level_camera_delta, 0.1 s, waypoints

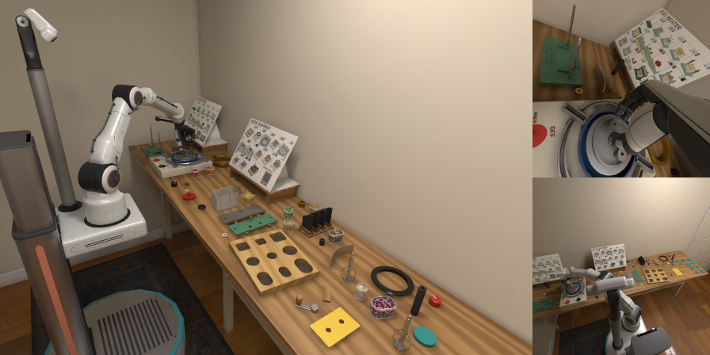R -499 630 1797, 1 100 -1, 11 1 99, 37, tips 21 37 176, 33 95 178, 9 96 178, -14 57 93, -30 55 84. Base. Camera 748, 2 41 91, 100 -5 0

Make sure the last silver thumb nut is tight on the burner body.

R498504502501493502501t500500500i500500500m500500500r500500500l500500500 B500500500
